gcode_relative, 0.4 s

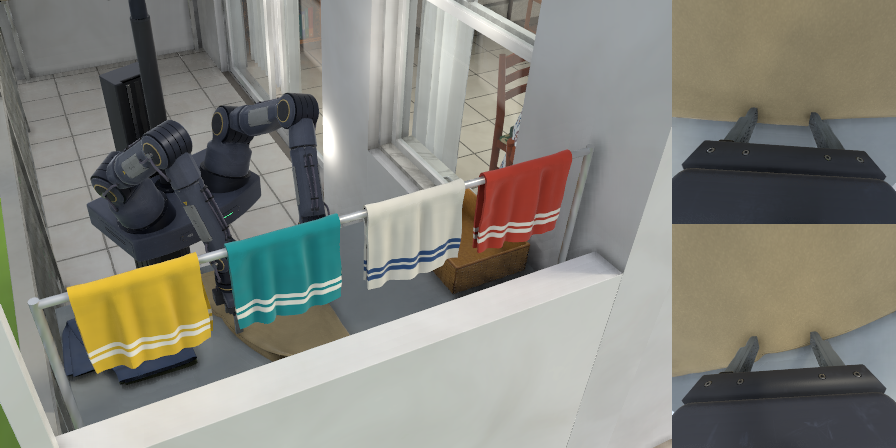R 451 -150 818, -1 0 -100, 94 -34 -1, 75. L 536 75 822, 1 0 -100, -94 34 -1, 75. Base. Camera 1578 -907 2143, -56 57 -60, 72 70 0

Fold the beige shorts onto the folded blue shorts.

T1 G91 G1 X-0.3 Y-0.3 Z-3.9
T2 G91 G1 X-0.2 Y0.2 Z-3.7
